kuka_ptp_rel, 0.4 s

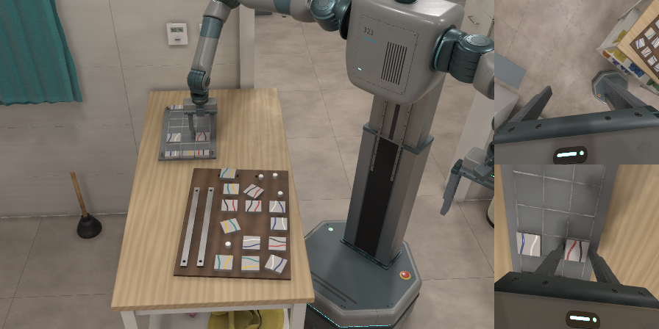R joints 46 87 -96 101 -106 42 -24, 330 -615 33, 0 0 -100, -72 70 0, 67. L joints 86 67 -61 100 93 -115 33, 539 487 477, 0 0 -100, 0 -100 0, 128. Torso joints 894. Base. Camera 1397 626 1262, -56 -52 -65, -68 73 0

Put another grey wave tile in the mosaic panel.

R: PTP_REL {A1 0.29, A2 0.49, A3 0.28, A4 0.63, A5 0.08, A6 0.58, A7 -0.01}
R: GRIP(62.3)
